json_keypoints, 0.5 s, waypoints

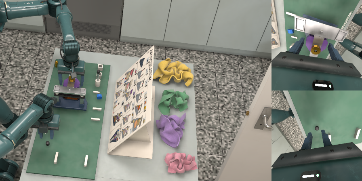R 391 -219 73, 0 0 -100, 100 1 0, 32. L 452 46 118, 0 -1 -100, -100 -6 0, 82. Base. Camera 672 -1226 1543, 4 66 -75, 99 6 10
{"right": {"points": [390.8, -219.0, 192.7, 365.1, -219.7, 72.6, 417.2, -219.1, 72.8]}, "left": {"points": [451.5, 46.3, 238.4, 401.0, 42.7, 118.3, 502.4, 48.7, 118.4]}, "base": [0.0, 0.0, 0.000]}

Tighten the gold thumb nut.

{"right": {"points": [390.8, -218.8, 192.4, 365.1, -219.5, 72.4, 417.2, -219.0, 72.5]}, "left": {"points": [451.1, 52.1, 252.9, 423.4, 44.6, 132.9, 479.6, 58.2, 133.0]}, "base": [-0.1, -0.2, 0.000]}
